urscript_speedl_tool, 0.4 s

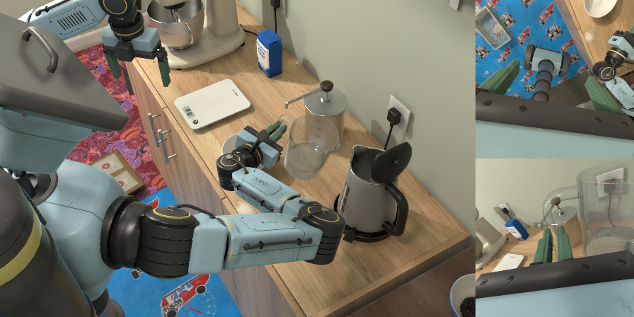R 35 1014 995, 58 14 80, 78 17 -60, 9. L -273 772 940, 0 100 0, 96 0 -30, 110. Camera 2056, -5 75 66, 100 7 0

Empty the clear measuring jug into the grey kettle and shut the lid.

speedl(in_tool([0.158, 0.040, 0.100, -0.03, 0.05, 0.71]), a=5) # right
rq_move(255) # right
speedl(in_tool([0.000, 0.000, 0.000, 0.00, 0.00, 0.00]), a=5) # left
rq_move(0) # left
